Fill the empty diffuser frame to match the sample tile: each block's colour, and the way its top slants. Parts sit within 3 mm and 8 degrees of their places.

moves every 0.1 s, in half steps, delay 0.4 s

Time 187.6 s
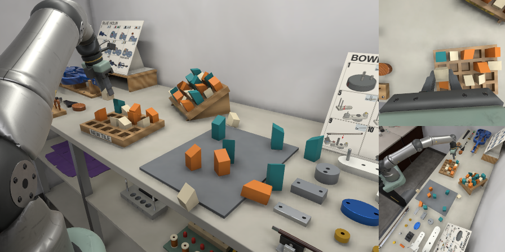C524 R420571496515597521580500440031e433504397

R502542501497500501500
R501558498e508524510
R501562498
R500552500
R500540500
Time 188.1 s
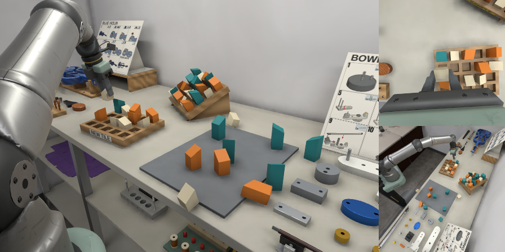C524 R420573496515597521580500440031e433505397

R500526500
R500520500
R500518500
R500516500
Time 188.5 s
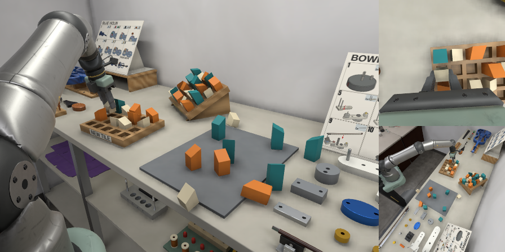C524 R420585496515597520580500440031e434510399

R500508500
R500502500
hold
hold
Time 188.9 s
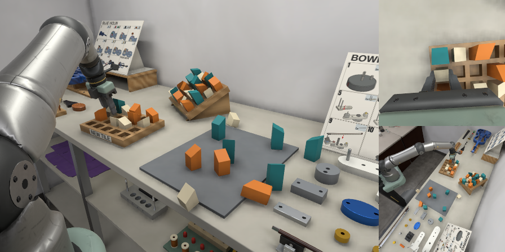C524 R420591496515597520580500440031e434512400

R500502500500500500519
hold
hold
hold
R500486500
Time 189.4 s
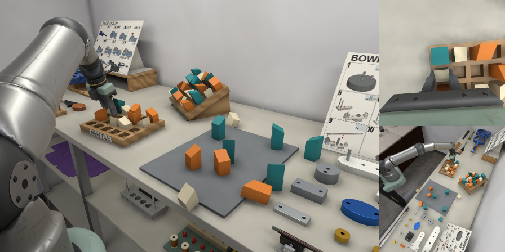C524 R420591496515597520580500440033e434513400

R500462500
R500440500
R500428500
R511430497499502502500
R529440494499504502500
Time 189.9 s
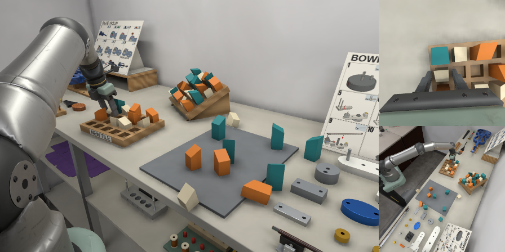C524 R420591496515597520580500440050e434512400

R557456490499506502500
R581468486499508502500
R596476484499510502504
R602484483499510502500e562468484
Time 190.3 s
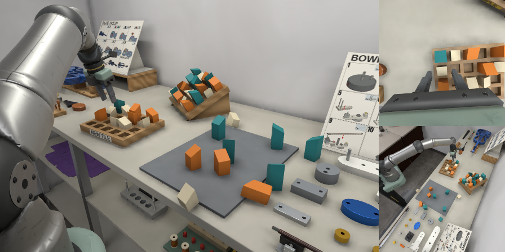C524 R421576496515597520580500440050e434506398

R603490481499510502500e562474484
R603492481497510501500e555480482
R600494481497510501500
R602498483499510502500
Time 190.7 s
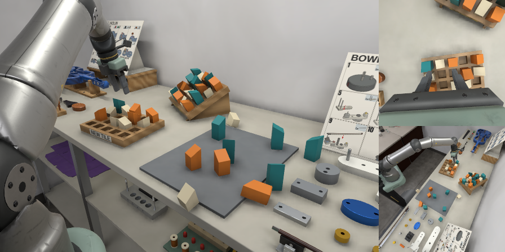C524 R437568493515597518576501435051e444497394

R605500482499510502500
R603502481499508502500
R603506481500508500500
R603508481500510500500
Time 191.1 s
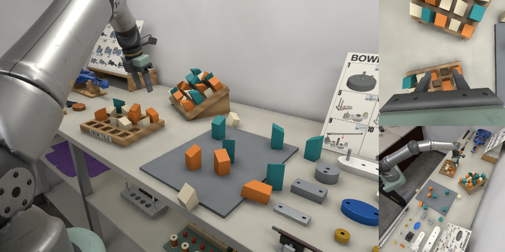C524 R460566489515598516571501430054e456493391

R602508483499510502500
R602512483499510502500
R602514483499510502500
R600516481499510502500e550532495
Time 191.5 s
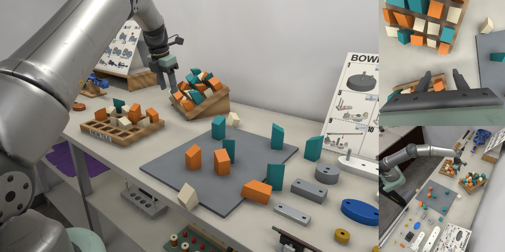C524 R483567485515598515566501425054e467492388

R602520483500510500500e550538498
R599526483500510500500
R594532485498508499500
R588540486497508501500
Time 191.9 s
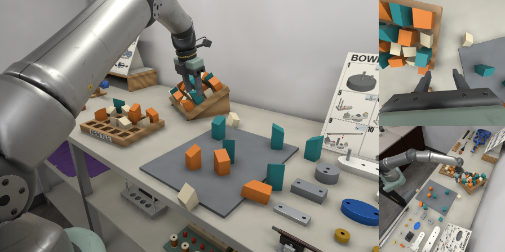C524 R505569481515598513560502420054e477496387

R569542486499508502500
R542536493500506500500
R520522498
R507512500
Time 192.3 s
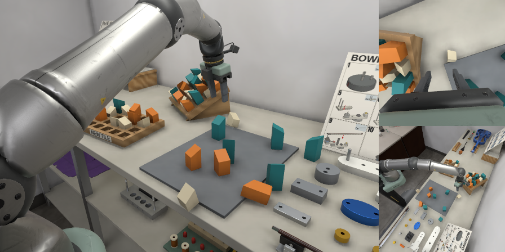C524 R527575477515598511554501416054e487506387

hold
hold
hold
R499516502499500502500
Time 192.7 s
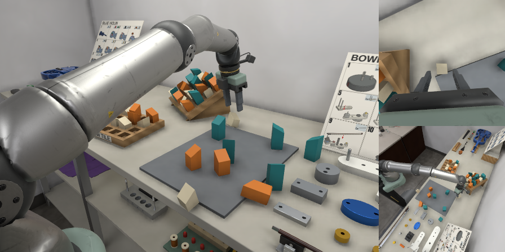C524 R538583475515598510551501414054e491516388

R499532502498500503500
R499542502
R500540500
R500534500
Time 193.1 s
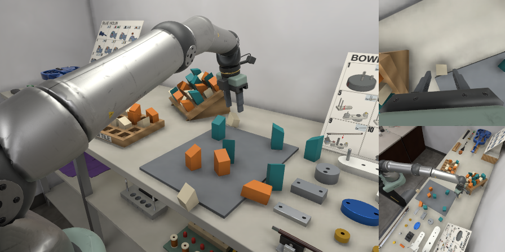C524 R538583475515598510551501414054e491516388

R502524501
R500512500
hold
hold
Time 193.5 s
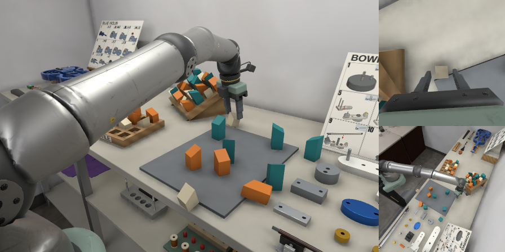C524 R538591475514599509551501414054e491522389

hold
R502500501500500500460
R500500500500500500460
R500500500500500500460
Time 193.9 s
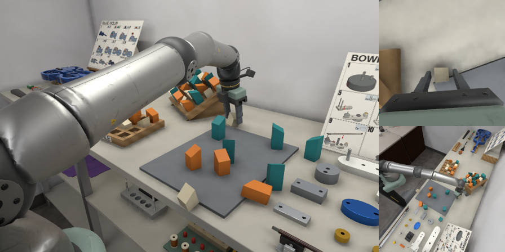C524 R538594475514599509551501414054e491524389

R500500500500500500490
R500496500500500500490
R497476501500500500490
R492454502501498498500
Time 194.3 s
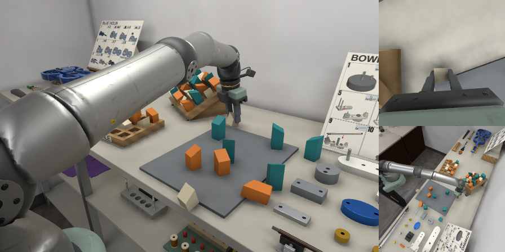C524 R538594475514599509551501414031e491524389

R471436501504494498500
R446430500505492496500
R426436499505492496500
R412450502505492496500e468412476
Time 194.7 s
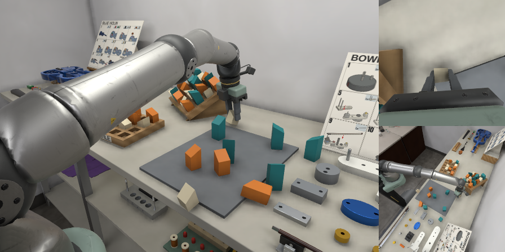C524 R538591476514599509551501414031e491523389

R406460504505492496500
R403468502505492496500
R401474501505492496500
R401478501505492496500
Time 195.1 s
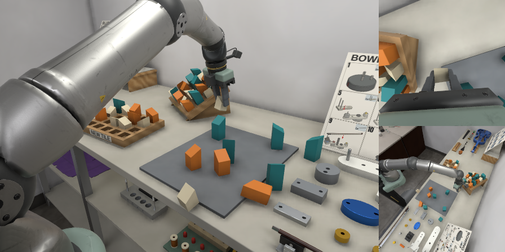C524 R525577476517598514556502417031e487503385

R400482502505492496500
R400486502503492495500
R400488500504492493500e453468492
R398490501506492494500
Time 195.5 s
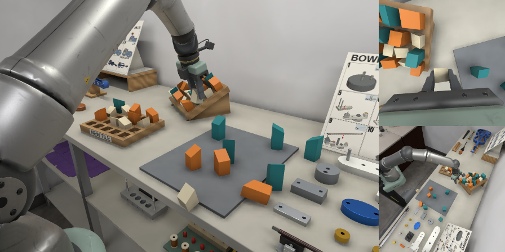C524 R503570476519596519561504421031e477487381

R398492501505490496500
R400494502505492496500
R398496501504492493500
R397498503504492493500
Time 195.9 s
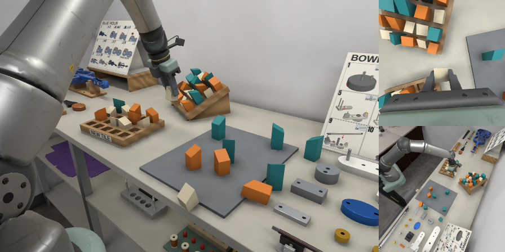C524 R481567477522595524566504425031e466479379

R398500501506492494500
R398500501506492494500
R398500501504492493500e449504504
R398504501504492493500e450508505
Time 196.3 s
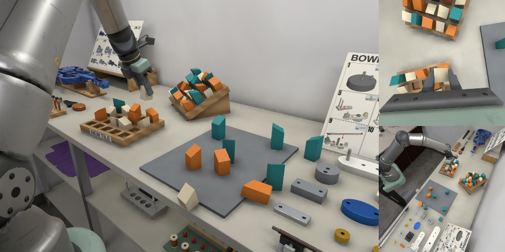C524 R458566477524593529571503430031e454474378

R400508502504492493500
R398508501506492494500
R403512502506492494500
R413514501504494493500
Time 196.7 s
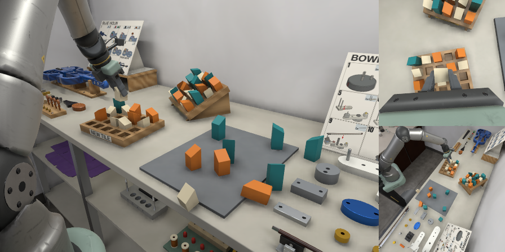C524 R436566477527590534575502434031e442474378

R433516502503496495500
R460514501502496497500
R483508501
hold
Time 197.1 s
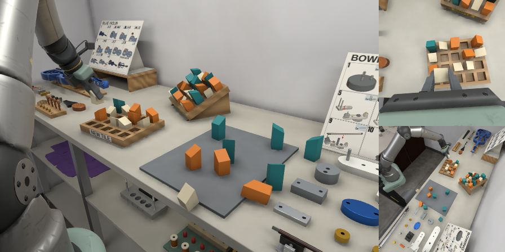C524 R414568478529588539579501439031e429477380

R500500500
hold
hold
hold
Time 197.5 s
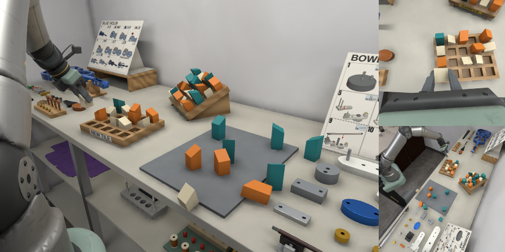C524 R406571478530586540580500440031e423480381

R500522500499500502500
R500544500
R502558501
R500560500e497526520
R500552500
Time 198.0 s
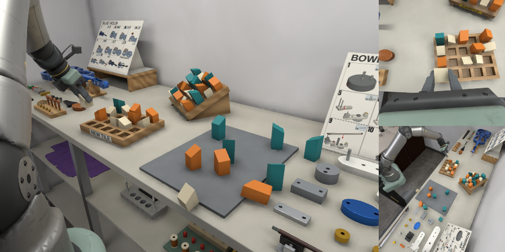C524 R406571478530586540580500440031e423480381

R500538500499500502500
R498526499
R500520500
R500518500
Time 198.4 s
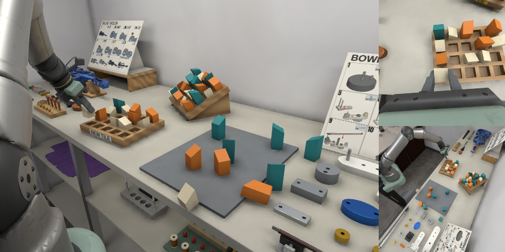C524 R406582478530587540580500440031e422485384

R498516499
R498510499
hold
hold
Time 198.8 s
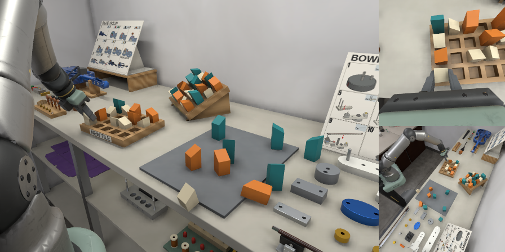C524 R406589478529587539580500440031e421488386

R500502500500500500519
hold
R500500500
hold
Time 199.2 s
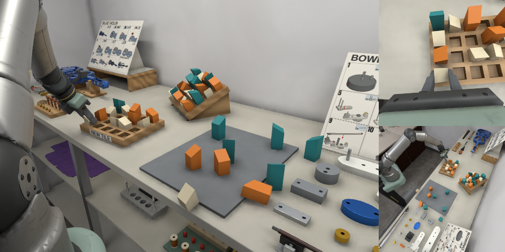C524 R406591478529587540580500440031e420489387

R500496500
R500476500
R500452500
R502440497499500502500
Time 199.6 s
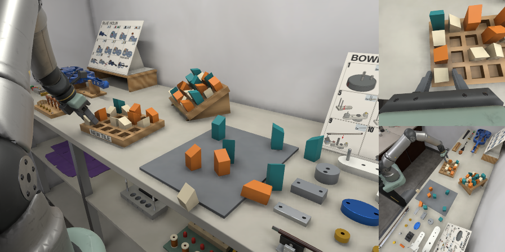C524 R406591478529587540580500440050e420489387

R508442491
R528452470496502502500
R545462445494504506504
R557474429495506509500
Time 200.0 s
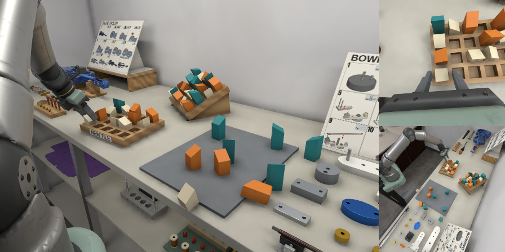C524 R406586478529587540580500440050e421486385

R564484422494506510500e552440450
R569490418492504509500e555446449
R569494418493504507500e548450448
R566496418493506507500
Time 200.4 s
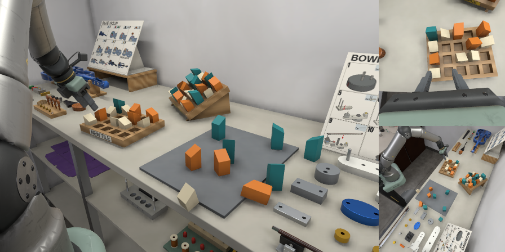C524 R412575471527589537579501439054e427476378

R567500417492506509500
R569500418492506509500
R567500417492506509500
R566504418492506509500
